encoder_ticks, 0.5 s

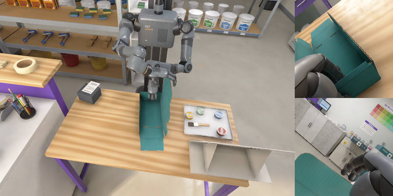R joints 75 16 -25 58 97 -82 -51, 635 105 1079, -6 38 -92, -13 91 39, 75, tips 17 1 124, 28 92 125, 6 93 125, -17 93 121. L joints 28 13 -43 106 5 -101 60, 524 16 839, -17 -3 -99, -97 -14 17, 8, tips 16 -35 123, 25 -59 124, 6 -59 124, -14 -62 120. Torso joints 611. Base. Camera 1391 75 1752, -68 -6 -73, -13 99 3
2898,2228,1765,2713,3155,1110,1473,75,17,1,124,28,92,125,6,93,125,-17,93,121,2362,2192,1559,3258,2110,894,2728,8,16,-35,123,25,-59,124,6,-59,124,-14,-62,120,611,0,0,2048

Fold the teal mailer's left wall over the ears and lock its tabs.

2880,2223,1753,2719,3141,1118,1463,75,17,0,124,27,93,125,6,93,125,-16,93,121,2362,2192,1559,3258,2110,894,2728,8,17,-34,123,26,-60,124,6,-58,124,-14,-62,120,611,0,0,2048
